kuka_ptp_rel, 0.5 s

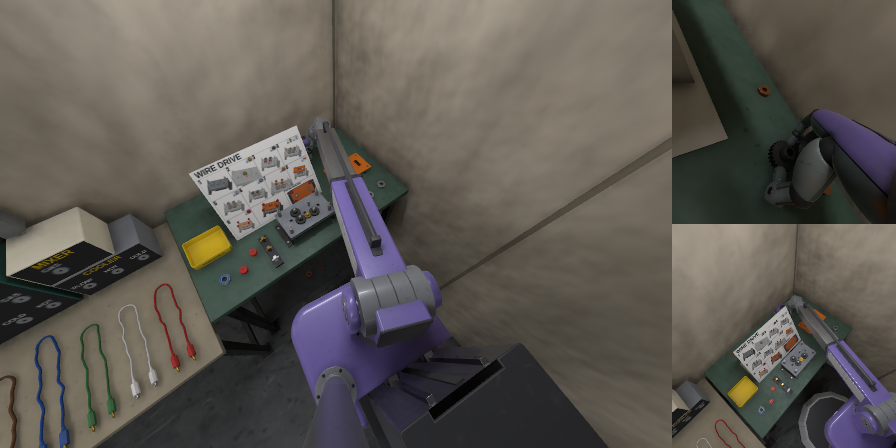R joints 15 78 312 34 -59 -67, 877 -118 -1, 0 0 -100, 78 63 0, 14, tips 17 23 105, 17 72 105, 7 32 75, -8 29 69, -17 30 60. Torso joints 713. Base. Camera 16 139 826, 45 -23 -86, -46 -89 0

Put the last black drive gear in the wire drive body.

PTP_REL {A1 0.20, A2 3.67, A3 6.7, A4 3.30, A5 -18.03, A6 -20.06}
GRIP(0.5)
SET_thumb({thumb_x 0.9, thumb_y 2.0, thumb_z -0.8})
SET_index({index_x 0.6, index_y -2.5, index_z -0.8})
SET_middle({middle_x -0.2, middle_y 0.7, middle_z -3.6})
SET_ring({ring_x 0.2, ring_y -0.1, ring_z -3.2})
SET_little({little_x 0.8, little_y 1.0, little_z -1.6})
